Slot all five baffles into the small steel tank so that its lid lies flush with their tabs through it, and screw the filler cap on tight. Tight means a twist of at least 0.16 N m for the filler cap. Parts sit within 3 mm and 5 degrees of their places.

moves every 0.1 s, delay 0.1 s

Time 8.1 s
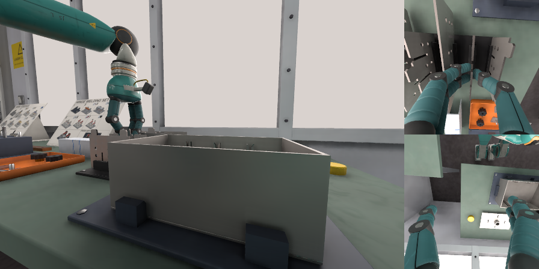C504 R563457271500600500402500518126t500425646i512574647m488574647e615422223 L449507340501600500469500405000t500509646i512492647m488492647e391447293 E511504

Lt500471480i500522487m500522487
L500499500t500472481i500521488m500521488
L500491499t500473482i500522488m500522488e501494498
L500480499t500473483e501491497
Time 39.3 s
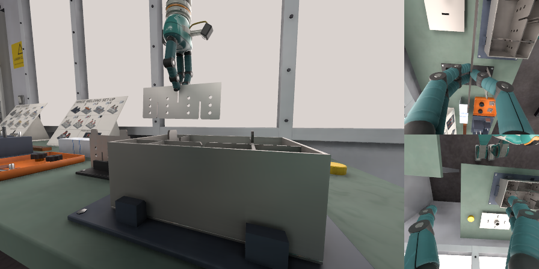C504 R563456271500600500402500518126t500425646i512574647m488574647e615422223 L486476333498600504469503405000t500506644i512493646m488492646e420430302 E511504

L527499456501500500500
L526499456
L526500457500500501500e519487496
L524502460501500501500e521486495
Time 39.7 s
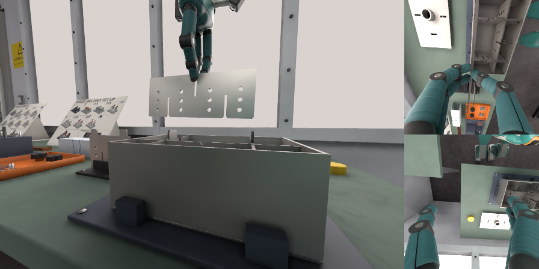C504 R563456271500600500402500518126t500425646i512574647m488574647e615422223 L498476314497600506469504405000t500506644i512493646m488492646e425426301 E511504

L516507473e514493498
L508511488
L502508497
hold
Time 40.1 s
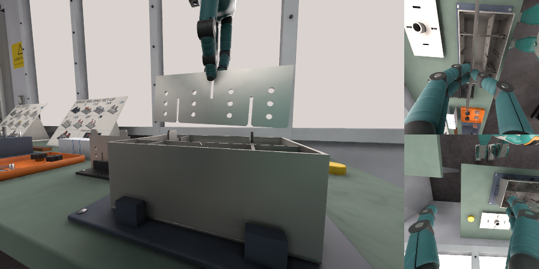C504 R563456271500600500402500518126t500425646i512574647m488574647e615422224 L504479304496600507469505405000t500506644i512493646m488492646e432423300 E511504

hold
hold
L499504499502499499500
L499510498504499499500
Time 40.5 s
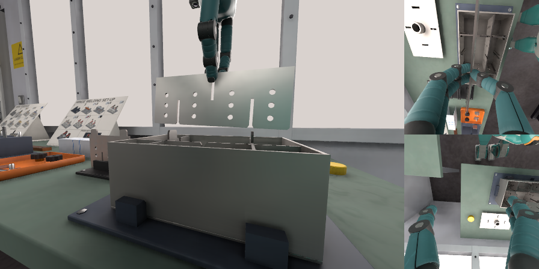C504 R563456271500600500402500518126t500425646i512574647m488574647e615422223 L504480304496600507469505405000t500506644i512493646m488492646e432423301 E511504

L499511498504499500500t500475484i500522488m500524487
L500509499
L502506499500500500500
L503504499
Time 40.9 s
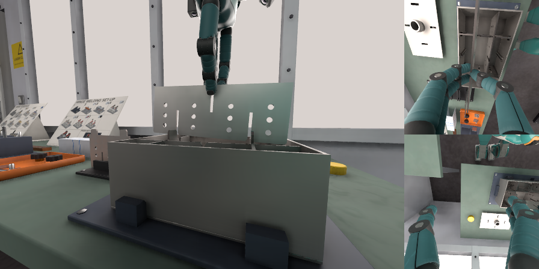C504 R563456271500600500402500518126t500425646i512574647m488574647e615422223 L504485303497599511470509405000t500506644i512493646m488492646e432424301 E511504

L502504500
L500506500
L498509500500500498500
L496513500499500497500
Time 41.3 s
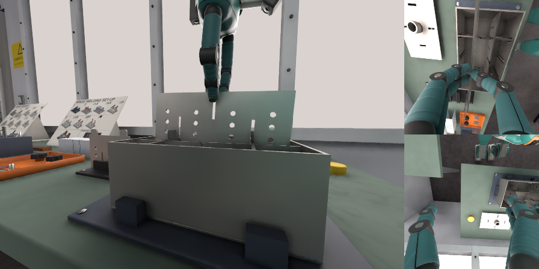C504 R563456271500600500402500518126t500425646i512574647m488574647e615422223 L505488303497599511470509405000t500506644i512493646m488492646e432425302 E511504

L496518501499500497500e491507503
L498521501499500497500e494507503
L499523500
L499523499
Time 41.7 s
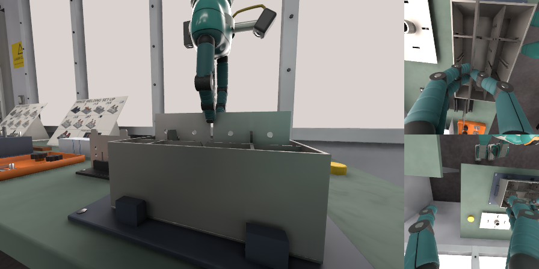C504 R563456271500600500402500518126t500425646i512574647m488574647e615422223 L504497304502600509471509405000t500506644i512493646m488492646e429428303 E511504

L500520499
L500515500
L500510500
L500506500
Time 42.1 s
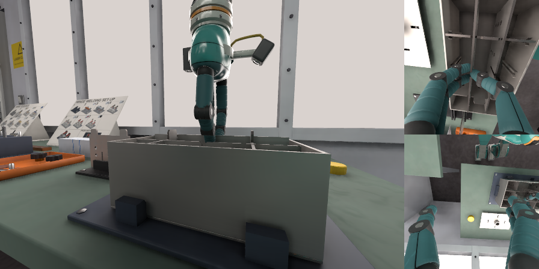C504 R563456271500600500402500518126t500425646i512574647m488574647e615422223 L504505304502600509471509405000t500506644i512493646m488492646e430433306 E511504

hold
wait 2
L500502500t500481489i500517492m500519491
L500501500t500493497i500506498m500507498
Lt500501500i500499500m500499500
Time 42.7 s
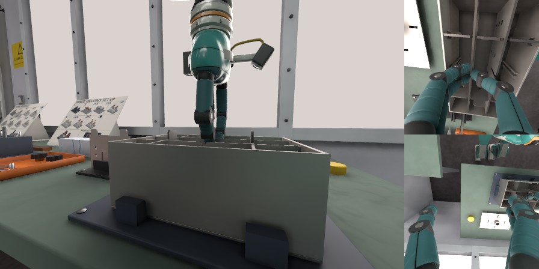C504 R563456271500600500402500518126t500425646i512574647m488574647e615422223 L504506304502600509471510405000t500506644i512493646m488492646e430433306 E511504

L500500500t500502500i500498500m500498500
L500494500t500503500i500497500m500497500
L499484500t500504500i500496500m500496500
L495471502t500508500i500493500m500494500e491487491
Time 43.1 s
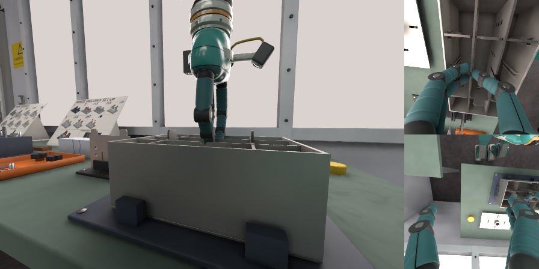C504 R563456271500600500402500518126t500425646i512574647m488574647e615422224 L504506304502600509471509405001t500509645i512490647m488490647e430433306 E511504

L488464506499500500500i500495500e484486488
L474473512e471495489
L460487517498501501500e461504490
L454496520497501501500e457509489
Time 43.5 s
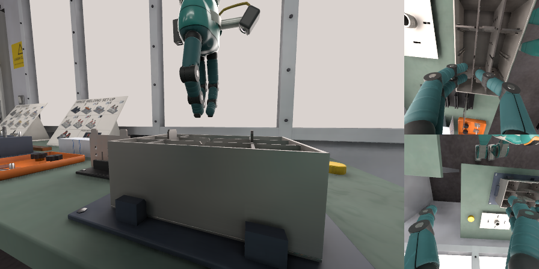C504 R563456271500600500402500518126t500425646i512574647m488574647e615422224 L497492306502600509471509405014t500516645i512485646m488484647e422429302 E511504

L453500520
L454501520498500501500
L454500520498501501500
L454500520498501501500
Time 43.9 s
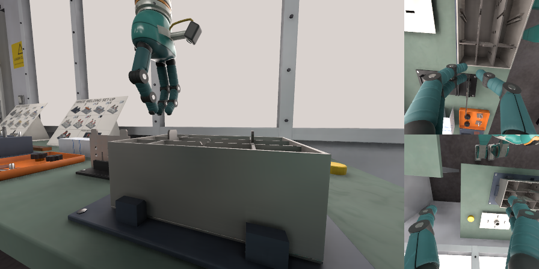C504 R563456271500600500402500518126t500425646i512574647m488574647e616422223 L477491315501600505470505405015t500517645i512484647m488484647e403434296 E511504

L454500520498500501500e471509482
L454501521498500501500e475508482
L456502519498501501500e479509484
L465511515
